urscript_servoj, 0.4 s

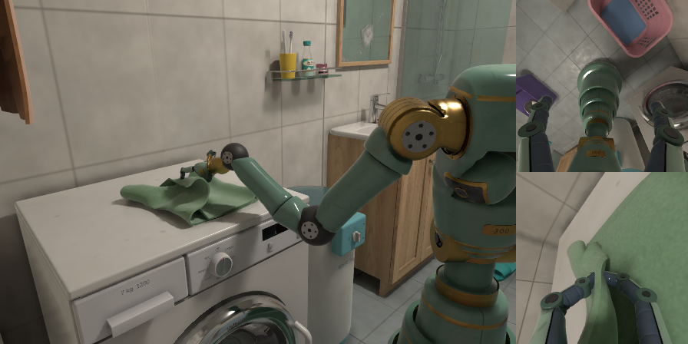R joints -1 31 121 95 2 -63 132, -159 -661 906, -31 -84 -44, -44 54 -72, 0, tips 0 -7 94, 0 4 94. L joints 100 18 -69 102 -82 111 -4, 357 -4 1022, 0 0 -100, 0 -100 0, 83, tips 0 50 96, 0 -49 97. Torso joints 311. Camera 711 -394 1204, -95 -8 -30, -7 100 -3
servoj([-0.0184, 0.5467, 2.1124, 1.6617, 0.0377, -1.1028, 2.3002]) # right
rq_move(255) # right
set_thumb([0.000, -0.007, 0.094]) # right
set_index([0.000, 0.004, 0.094]) # right
servoj([1.7462, 0.3142, -1.2023, 1.7752, -1.4239, 1.9372, -0.0708]) # left
rq_move(0) # left
set_thumb([0.000, 0.050, 0.096]) # left
set_index([0.000, -0.049, 0.097]) # left
set_torso([0.311])

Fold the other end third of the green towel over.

servoj([-0.0740, 0.5069, 2.1976, 1.6826, 0.2078, -1.1346, 2.2130]) # right
set_thumb([0.000, 0.016, 0.078]) # right
set_index([0.000, -0.026, 0.067]) # right
servoj([1.7463, 0.3136, -1.2026, 1.7739, -1.4245, 1.9371, -0.0716]) # left
